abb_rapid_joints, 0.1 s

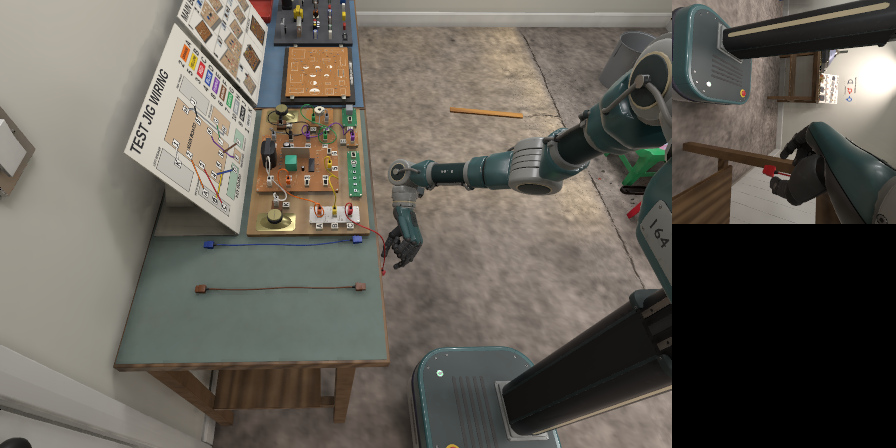R joints -3 25 16 50 -102 93 -10, 311 -302 641, 55 46 -70, -61 79 3, 17, tips 15 25 125, 15 69 126, 6 44 74, -10 41 66, -21 39 59. Torso joints 777. Base. Camera 482 216 1550, -3 -57 -82, -100 2 1
MoveAbsJ [-3.2,25.2,15.6,49.9,-101.7,92.7,-10.1], vmax, fine, tool0;
g_MoveTo 16.7;
Set_thumb [14.9,24.7,124.5];
Set_index [15.4,68.9,125.7];
Set_middle [6.2,43.9,74.3];
Set_ring [-9.7,40.6,65.6];
Set_little [-20.8,39.4,59.0];
Set_torso [777.1];
Set_base [0.0,0.0,0.0];

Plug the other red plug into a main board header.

MoveAbsJ [-3.1,25.2,15.6,49.8,-101.8,92.7,-10.1], vmax, fine, tool0;
g_MoveTo 16.9;
Set_thumb [15.1,24.8,124.5];
Set_index [15.2,68.7,125.7];
Set_middle [6.1,43.9,73.9];
Set_ring [-9.8,40.5,65.1];
Set_little [-20.6,39.5,59.1];
Set_base [0.0,0.1,0.0];
